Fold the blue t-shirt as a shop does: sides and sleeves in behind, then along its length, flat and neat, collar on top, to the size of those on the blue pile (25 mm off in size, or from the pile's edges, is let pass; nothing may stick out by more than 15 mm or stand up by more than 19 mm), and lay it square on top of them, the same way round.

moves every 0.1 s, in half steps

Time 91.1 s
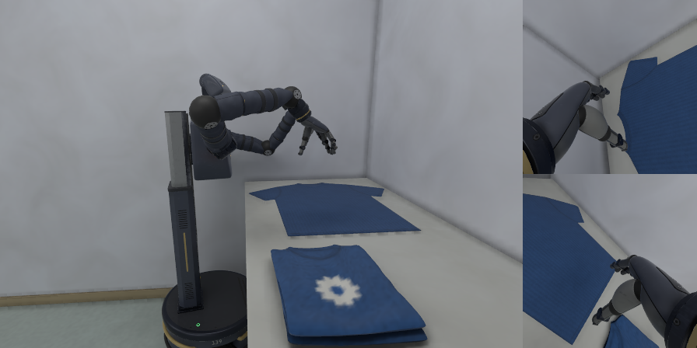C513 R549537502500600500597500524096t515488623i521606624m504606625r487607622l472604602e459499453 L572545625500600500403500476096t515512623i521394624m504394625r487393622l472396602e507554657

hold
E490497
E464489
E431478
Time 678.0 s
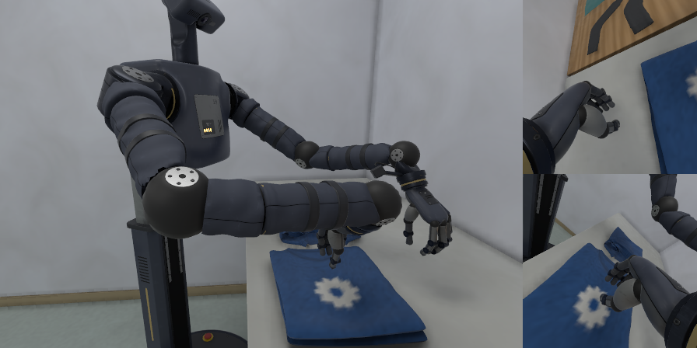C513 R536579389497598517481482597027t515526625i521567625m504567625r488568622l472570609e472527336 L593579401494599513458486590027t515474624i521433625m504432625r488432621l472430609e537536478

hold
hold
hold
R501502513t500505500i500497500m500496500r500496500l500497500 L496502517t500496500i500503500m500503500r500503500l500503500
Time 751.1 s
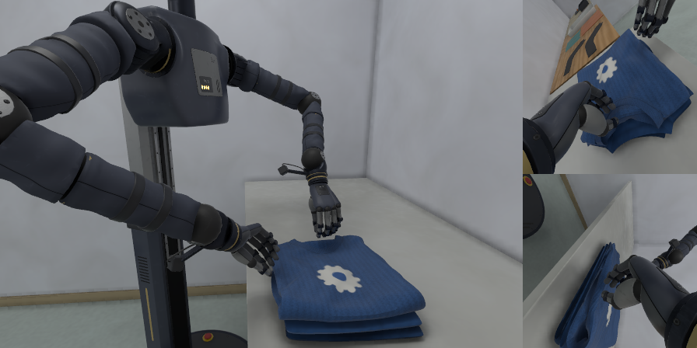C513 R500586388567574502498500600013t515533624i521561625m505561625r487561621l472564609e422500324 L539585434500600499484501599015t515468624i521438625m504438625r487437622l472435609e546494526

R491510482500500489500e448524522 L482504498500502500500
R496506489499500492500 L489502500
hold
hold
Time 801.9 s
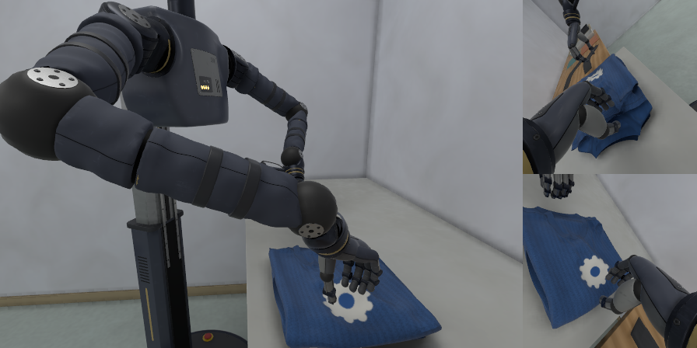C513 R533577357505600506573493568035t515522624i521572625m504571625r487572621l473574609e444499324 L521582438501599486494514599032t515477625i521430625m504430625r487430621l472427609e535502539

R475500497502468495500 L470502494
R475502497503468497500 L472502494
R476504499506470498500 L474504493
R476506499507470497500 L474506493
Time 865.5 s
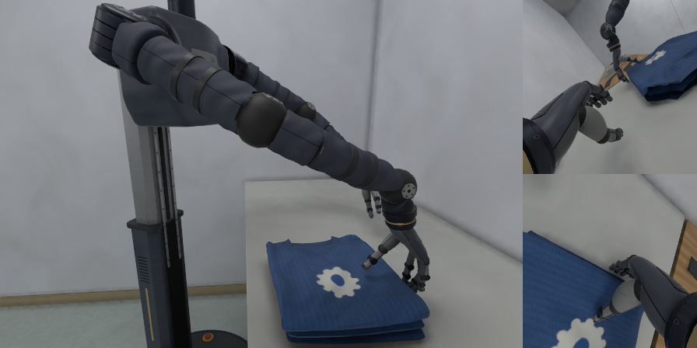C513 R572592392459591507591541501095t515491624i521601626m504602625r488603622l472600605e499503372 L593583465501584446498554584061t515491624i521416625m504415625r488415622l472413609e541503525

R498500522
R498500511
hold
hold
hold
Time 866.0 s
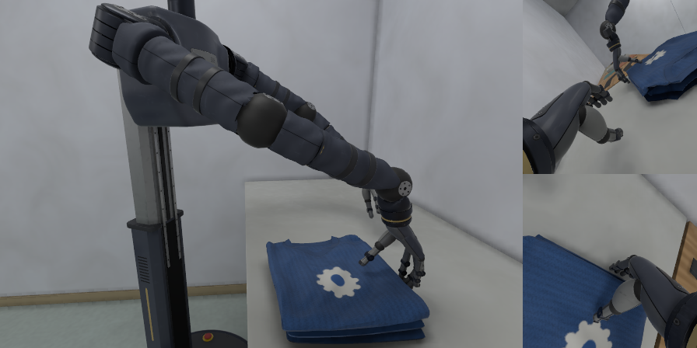C513 R571592395459591507591541501095t515491624i521601626m504602625r488603622l472600605e499503373 L593583465501584446498554584061t515491624i521416625m504415625r488415622l472413609e541503525

hold
R496500500
R491500499
R489500498
R487500499e494494479
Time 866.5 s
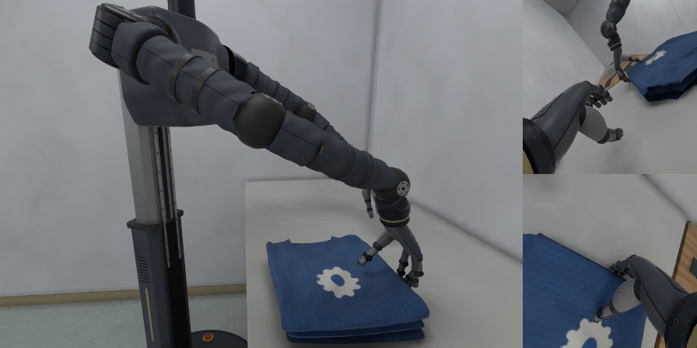C513 R570592395459591507591541501095t515491624i521601626m504602625r488603622l472600605e498503370 L593583465501584446498554584061t515491624i521416625m504415625r488415622l472413609e541503525

R485500499e494494479
R484500498e491496478
R485498499e492496479
R487496499
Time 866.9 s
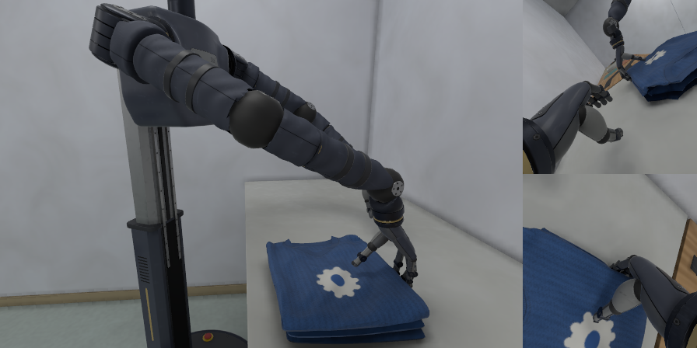C513 R567592395459591507591541501095t515491624i521601626m504602625r488603622l472600605e497502366 L593583465501584446498554584061t515491624i521416625m504415625r488415622l472413609e541503525

R489496500
R491498499
R493498498
R498500501
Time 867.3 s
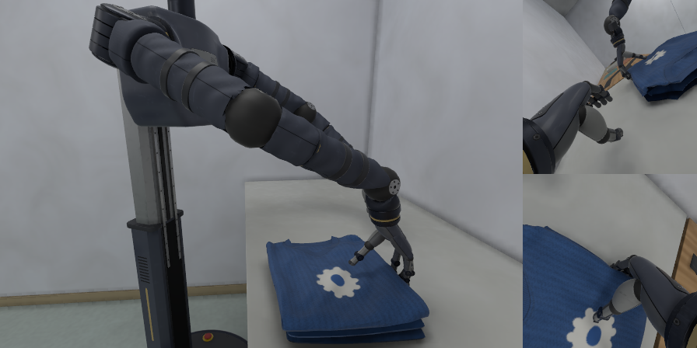C513 R565591395459591507591541501096t515491624i521601626m504603625r488603622l472600605e496502363 L593583465501584446498554584061t515491624i521416625m504415625r488415622l472413609e541503525

R511502502i500502499
R524502506
R530502512
R528502517i500503499
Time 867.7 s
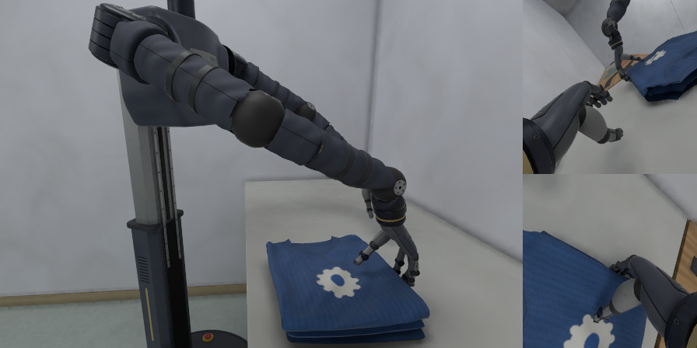C513 R569592396459591507591541501095t515491624i521599626m504602625r488603622l472600605e498502369 L593583465501584446498554584061t515491624i521416625m504415625r488415622l472413609e541503525

R515502522
R503500525
R499500530
R497500537
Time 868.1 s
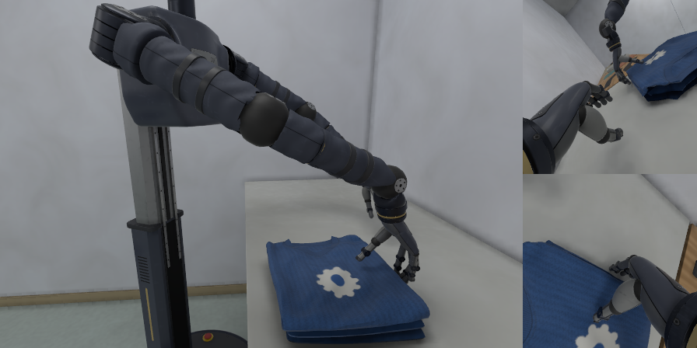C513 R571592401459591507591541501095t515491624i521599626m504602625r488603622l472600605e500503375 L593583465501584446498554584061t515491624i521416625m504415625r488415622l472413609e541503525

R498500544
R496500546
R497500542
R497498536
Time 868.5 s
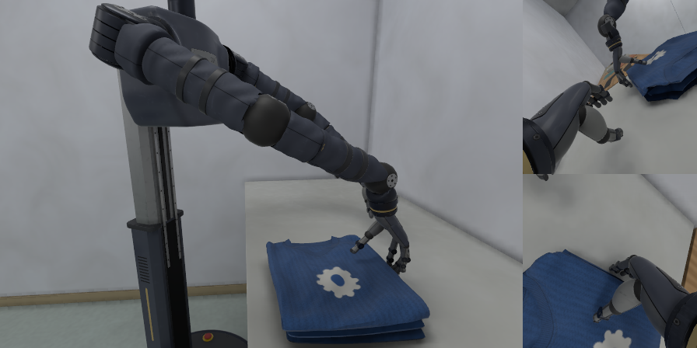C513 R571592411459591507591541501095t515491624i521599626m504602625r488603622l472600605e501503379 L593583465501584446498554584061t515491624i521416625m504415625r488415622l472413609e541503525

R499498520
R500500506
hold
hold
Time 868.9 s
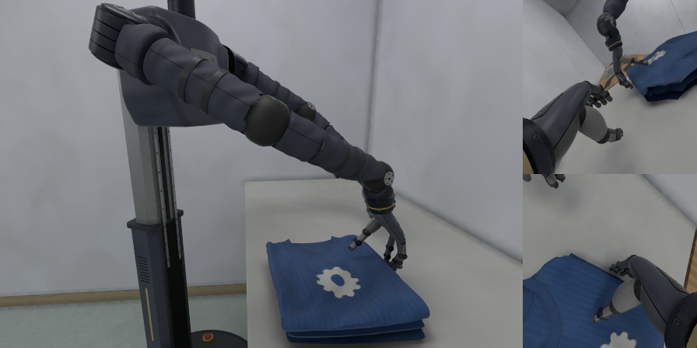C513 R571592413459591507591541501095t515491624i521599626m504602625r488603622l472600605e501503381 L593583465501584446498554584061t515491624i521416625m504415625r488415622l472413609e541503525

R494500502
R490500502
R485500501
R484498502
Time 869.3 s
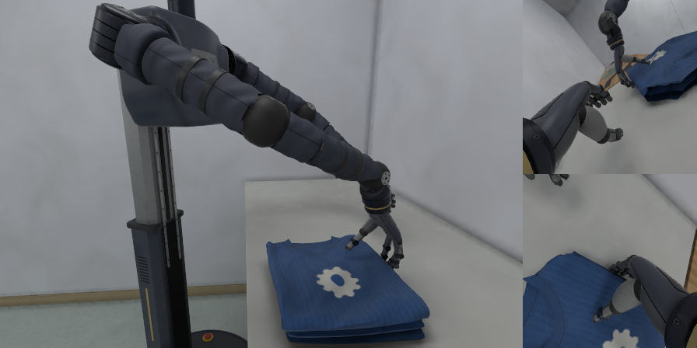C513 R568592414459591507591541501095t515491624i521599626m504602625r488603622l472600605e501504378 L593583465501584446498554584061t515491624i521416625m504415625r488415622l472413609e541503525

R482498503
R482500503
R484500504
R488500502
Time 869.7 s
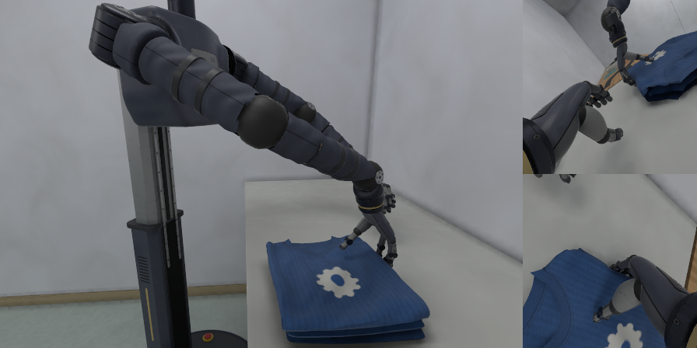C513 R565592415459591507591541501095t515491624i521599626m504602625r488603622l472600605e499504374 L593583465501584446498554584061t515491624i521416625m504415625r488415622l472413609e541503525

R494500500
R500500500
R512500504
R524500508
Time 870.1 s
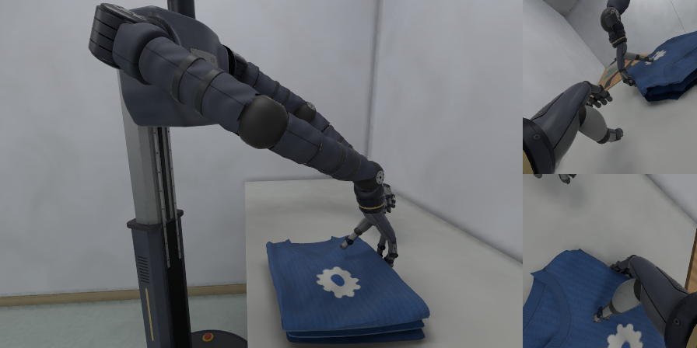C513 R566592415459591507591541501095t515491624i521599626m504602625r488603622l472600605e499504375 L593583465501584446498554584061t515491624i521416625m504415625r488415622l472413609e541503525

R526500511
R521500515
R512498519
R504498526
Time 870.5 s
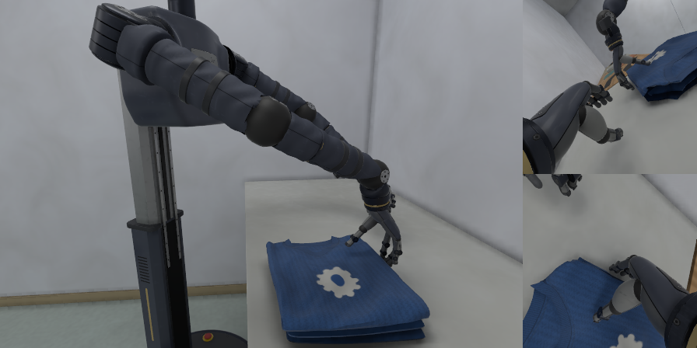C513 R570592419459591507591541501095t515491624i521599626m504602625r488603622l472600605e501504383 L593583465501584446498554584061t515491624i521416625m504415625r488415622l472413609e541503525

R498500535
R497500542
R498500544
R497500548
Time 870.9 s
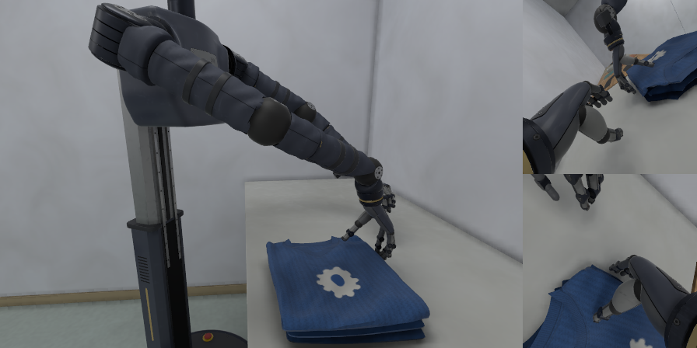C513 R570592428459591507591541501095t515491624i521599626m504602625r488603622l472600605e502504389 L593583465501584446498554584061t515491624i521416625m504415625r488415622l472413609e541503525

R496500545
R495500536
R493500522
R492500507
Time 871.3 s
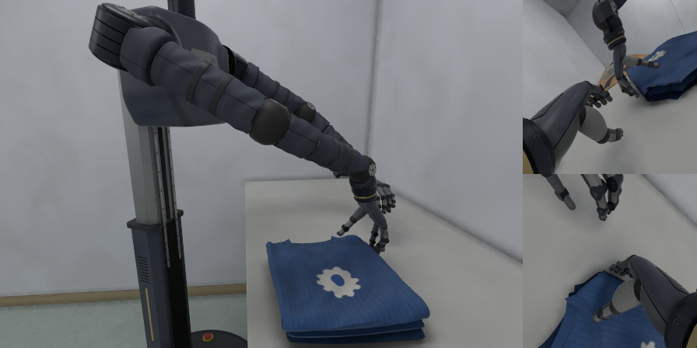C513 R569592434459591507591541501095t515491624i521599626m504602625r488603622l472600605e502505394 L593583465501584446498554584061t515491624i521416625m504415625r488415622l472413609e541503525

R489500500
R487500499
R485500499e491510478
R485498501e488512481
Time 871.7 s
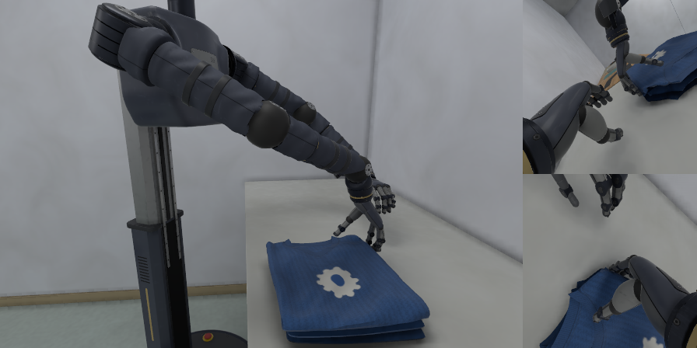C513 R566592434459591507591541501095t515491624i521599626m504602625r488603622l472600605e502506390 L593583465501584446498554584061t515491624i521416625m504415625r488415622l472413609e541503525

R485500501
R485500501
R487500501
R491500499
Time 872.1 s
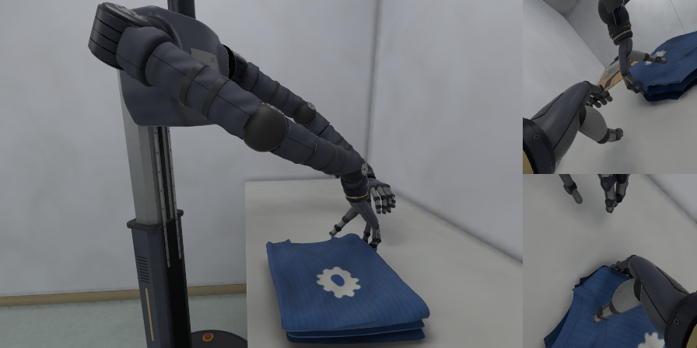C513 R563592435459591507591541501095t515491624i521599626m504602625r488603622l472600605e500507387 L593583465501584446498554584061t515491624i521416625m504415625r488415622l472413609e541503525

hold
hold
R498500501
Ri500504499
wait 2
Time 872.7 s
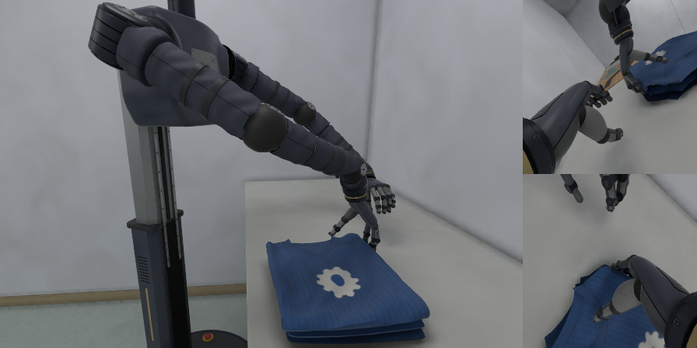C513 R563592435459591507591541501096t515491624i521602625m504602625r488603622l472600605e500507386 L593583465501584446498554584061t515491624i521416625m504415625r488415622l472413609e541503525

Ri500501500
hold
Ri500499500
R511498500
R526498501
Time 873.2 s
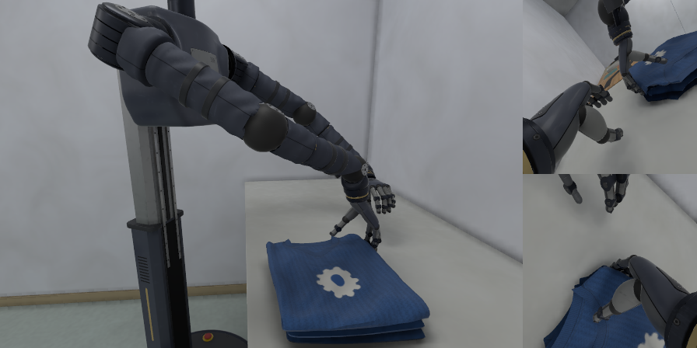C513 R564592435459591507591541501096t515491624i521602625m504602625r488603622l472600605e500507387 L593583465501584446498554584061t515491624i521416625m504415625r488415622l472413609e541503525

R531498503
R524496501499498498500
R513484495500492494500
R502468484498488490500
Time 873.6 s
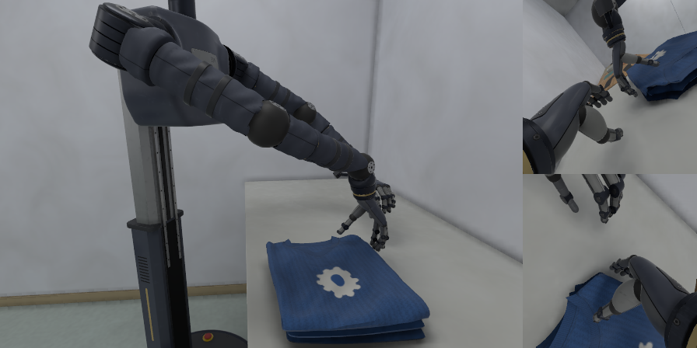C513 R569590434461592505592539504096t515491624i521602625m504602625r488603622l472600605e502506392 L593583465501584445498555584061t515491624i521416625m504415625r488415622l472413609e541503525

R496454474498486490500
R496446467498484490500
R494454468498482490500
R493468471498480490500
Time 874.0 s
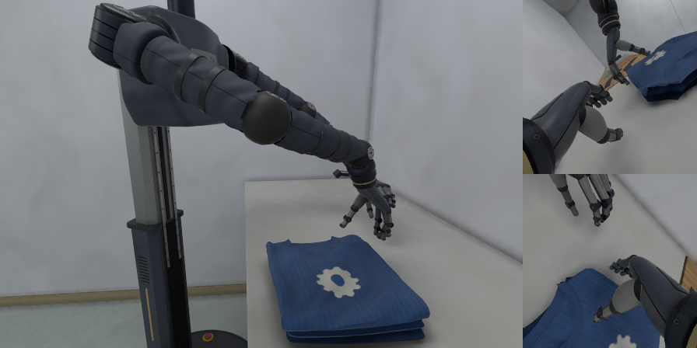C513 R568580428468595500594532514096t515491624i521602625m504602625r488603622l472600605e501502377 L593583464501584446498554584061t515491624i521416625m504415625r488415622l472413609e541503525

R490478474499480492500e491484450
R488482475501480491500
R485486473502478493500
R481490473502478493500
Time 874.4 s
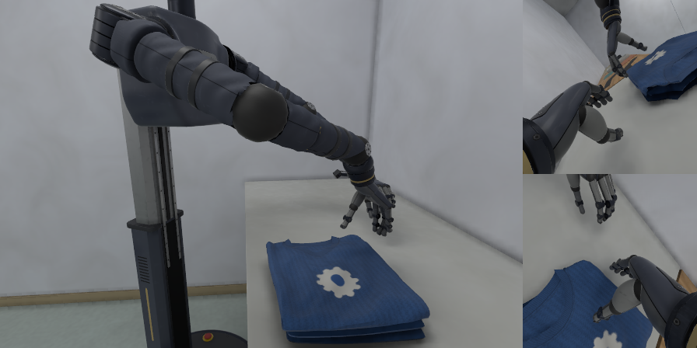C513 R566576422475597495592525530096t515491624i521602625m504602625r488603622l472600605e498500366 L593583465501584446498554584061t515491624i521416625m504415625r488415622l472413609e541503525

R479490474503480492500
R475492475503482492500
R476494477502482493500
R475496480502482493500
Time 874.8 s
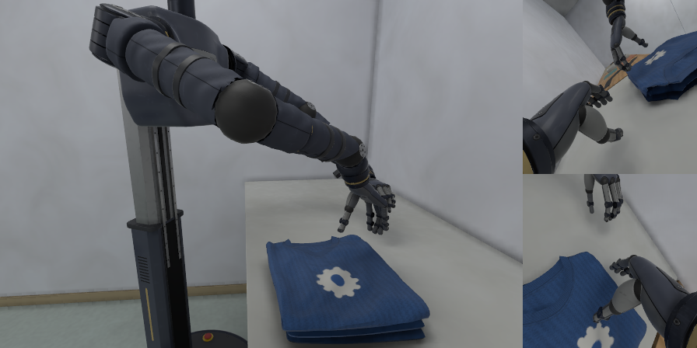C513 R561575416482598493588519544096t515491624i521602625m504602625r488603622l472600605e493499356 L593583465501584446498554584061t515491624i521416625m504415625r488415622l472413609e541503525

R476496482500484496500
R478496483500486496500
R479498485500488496500
R480500486500488496500
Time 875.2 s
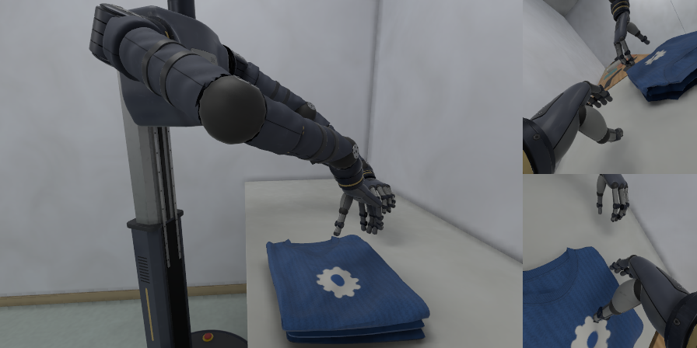C513 R556574413487599492584515552096t515491624i521602625m504602625r488603622l472600605e489498350 L593583465501584446498554584061t515491624i521416625m504415625r488415622l472413609e541503525

R486500491501492497500
hold
hold
R500500500500498500500
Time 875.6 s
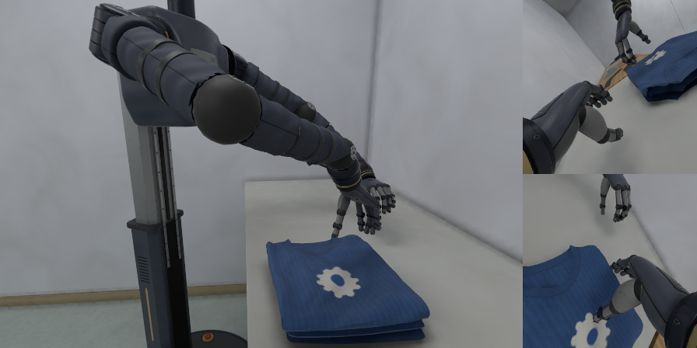C513 R555574412488599492583514555096t515491624i521602625m504602625r488603622l472600605e487498348 L593583465501584446498554584061t515491624i521416625m504415625r488415622l472413609e541503525

R495500498502494499500
R488500496504490499500e496492489
R483500494503484497500
R482500492503482497500
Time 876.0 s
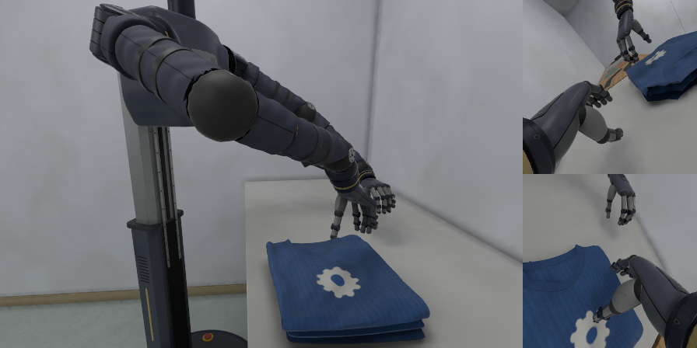C513 R553574411490599493578512561096t515491624i521602625m504602625r488603622l472600605e486497346 L593583465501584446498554584061t515491624i521416625m504415625r488415622l472413609e541503525

R480504493504480499500
R478504493504478499500
R476502492505476496500
R474502493505474496500
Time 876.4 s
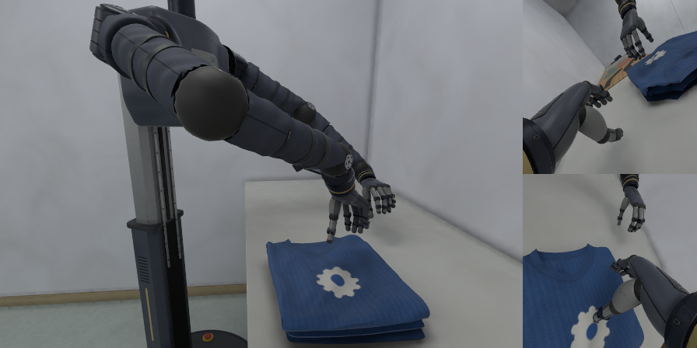C513 R548575410494600495566508575096t515491624i521602625m504602625r488603622l472600605e483496342 L593583465501584446498554584061t515491624i521416625m504415625r488415622l472413609e541503525

R471504492505474496500
R471504492505472496500
R470506490505470496500
R469506493505470496500
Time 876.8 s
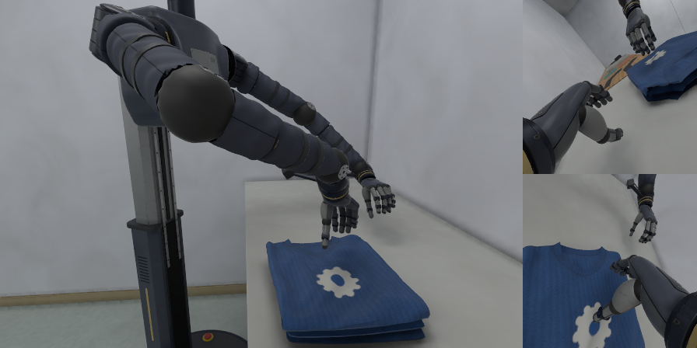C513 R542576408498600497548503588096t515491624i521602625m504602625r488603622l472600605e479496339 L593583465501584446498554584061t515491624i521416625m504415625r488415622l472413609e541503525

R469504493507470497500
R469504493507470497500
R469506491507472497500
R469508493508472499500
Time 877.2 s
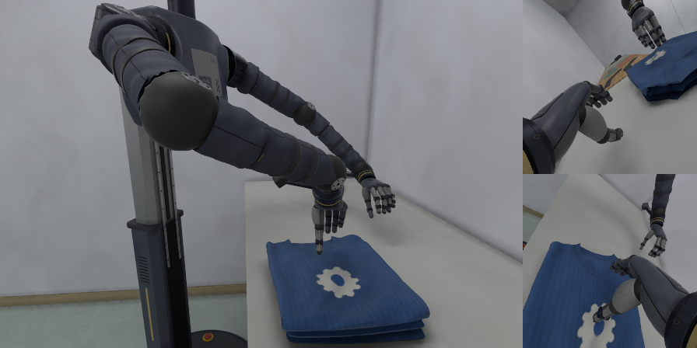C513 R535577407501600503528497596096t515491624i521602625m504602625r488603622l472600605e474498336 L593583465501584446498554584061t515491624i521416625m504415625r488415622l472413609e541503525

R472508494508472499500
R474508493508474499500
R474508495508476499500e491508499
R474508495506478500500
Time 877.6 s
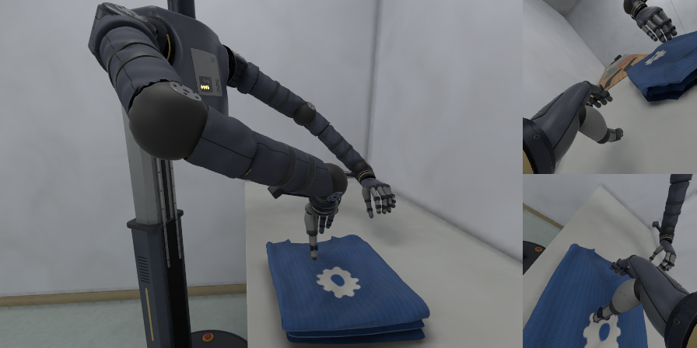C513 R529579406500600509509491599096t515491624i521602625m504602625r488603622l472600605e471501336 L593583465501584446498554584061t515491624i521416625m504415625r488415622l472413609e541503525

R477508496506480500500
R480506497506482500500
R481506496504484500500
R484506498504486500500
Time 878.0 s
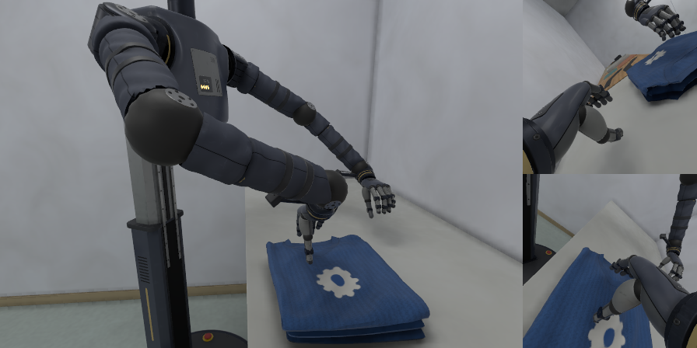C513 R525580405499599512498488599096t515491624i521602625m504602625r488603622l472600605e469503336 L593583465501584446498554584061t515491624i521416625m504415625r488415622l472413609e541503525

R491502499
hold
R500500500500500500500
R500500500
Rt500505500i500495500m500496500r500496500l500496502 L499500498
R496500501497500499500t500513500i500487500m500488500r500488500l500489504 L493498492504500500500
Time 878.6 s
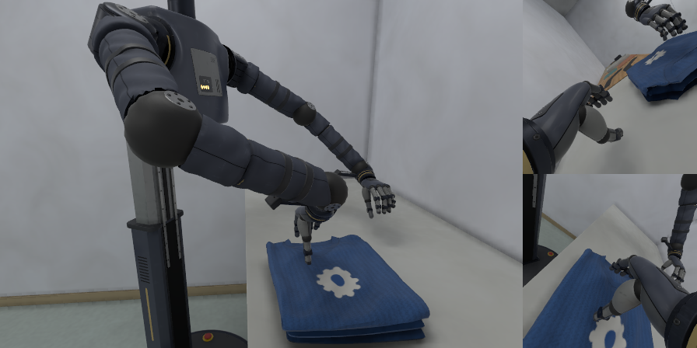C513 R524580405499599514494486599089t515495625i521598625m504600625r488600622l472597606e469504336 L593583464501584446498554584061t515491624i521416625m504415625r488415622l472413609e541503525

R491500505t500512500i500488500m500488500r500488500l500489504 L485496484506498500500
R490500506497500499500t500511500i500489500m500488500r500489500l500495502 L481492479508498499500
R487502505497500499500t500505500i500497500m500498500r500493500l500499500 L478492476509500501500
R486502508495500498500t501518499i500490500m500495500 L476492471511500502500
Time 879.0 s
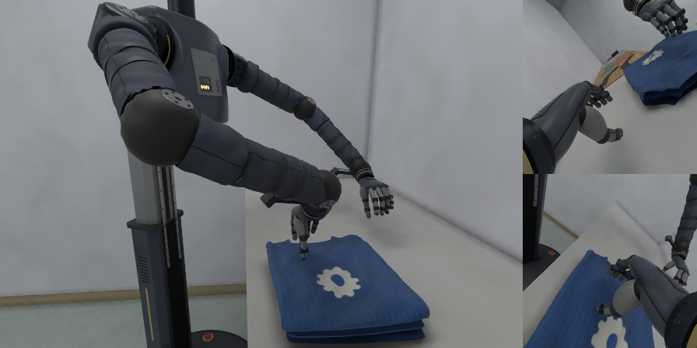C513 R522581406500599511494489599064t515508624i521586625m504588625r488586622l473587610e468503336 L589582460501588452497548587061t515491624i521416625m504415625r488415622l472413609e542498530

R486502508495500498500t500504500i500498500m500499500 L474494467511498502500e510470509
R486502508495500498500t501515498i500491499m500493499 L476494466513498499500
R486504508t500493500i500503500m500499500 L476494464513498499500
R485506510497500497500 L472494460513498501500
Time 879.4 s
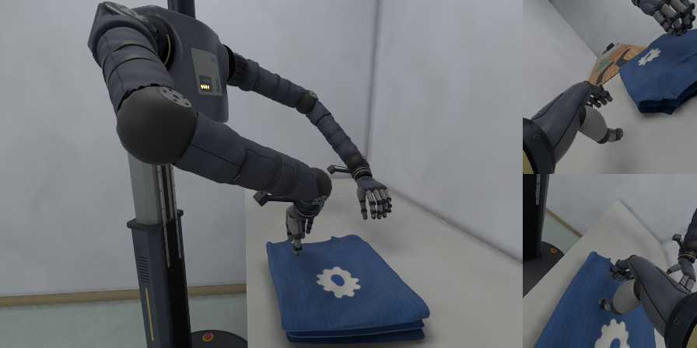C513 R519581408502600508494492599047t515519624i521579625m504583625r488585622l473587609e468503335 L584581453502591459496541591061t515491624i521416625m504415625r488415622l472413609e544492531

R484506508495500498500 L471496458515500501500
R484506508495500498500 L472498455515500501500
R484508508494500496500 L473498452515498501500
R484508508494500496500e506494498 L473498452517498500500
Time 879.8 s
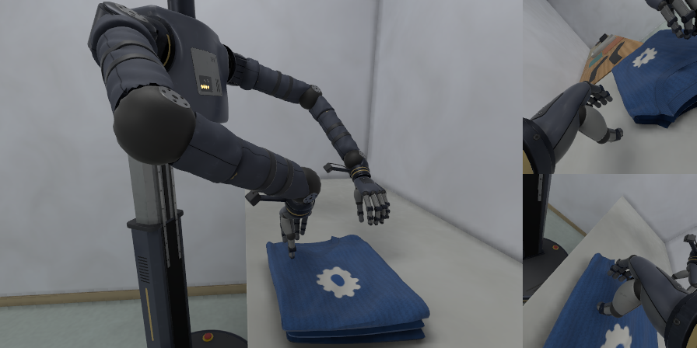C513 R515583410504600504494497600060t515509624i521584625m504585625r488585622l473587609e467503334 L577581443502596471494529596061t515491624i521416625m504415625r488415622l472413609e547487528

R486508508495500498500 L472498451517498500500
R484510508496500500500 L474500448517498500500
R484510508 L473502446516498498500
R484512508 L474502444516498498500
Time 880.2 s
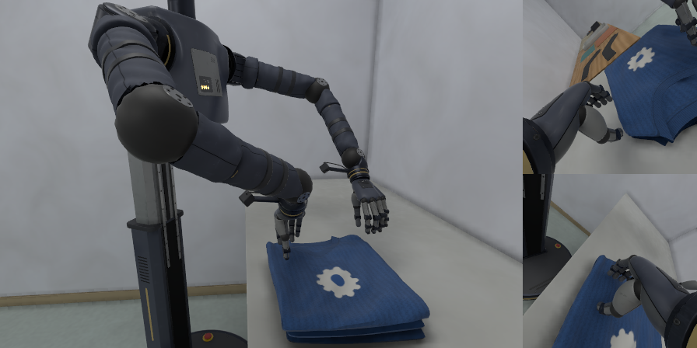C513 R513585411505600501494499600060t515509624i521584625m504585625r488585622l473587609e468502334 L572581434503598482493518598061t515491624i521416625m504415625r488415622l472413609e551482517

R486514508 L474504444516496498500
R486516508 L477508447515496499500
R489516504 L480510454515498499500
R493514503 L487510460514498497500
